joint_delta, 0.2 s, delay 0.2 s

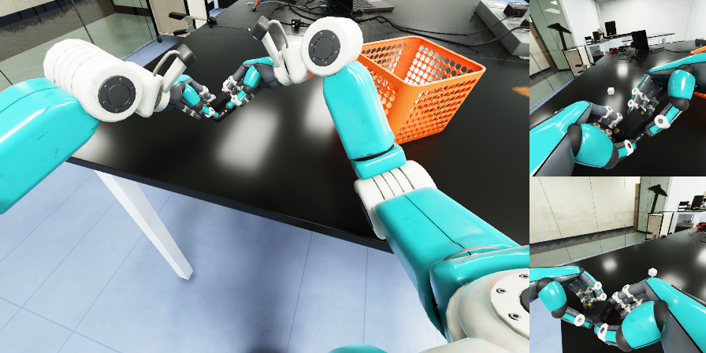R joints 49 32 -6 99 63 -84 54, 430 -137 131, 7 80 -60, 98 -16 -10, 19, tips 9 10 82, 13 39 83, 3 39 84, -9 39 80, -19 40 72. L joints 87 12 -73 76 71 -50 67, 431 -112 118, -15 -67 -73, -98 21 0, 15, tips 9 -18 82, 15 -43 83, 3 -44 83, -9 -36 80, -19 -38 72. Torso joints 356. Camera 111 -37 329, 58 -30 -76, -46 -89 0

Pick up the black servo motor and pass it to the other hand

R500500500501500500500483t502518496i500492497m500495497r500493500l501494500 L500500500500500500500485t503482493i499511496m500507497r500501500l500500500
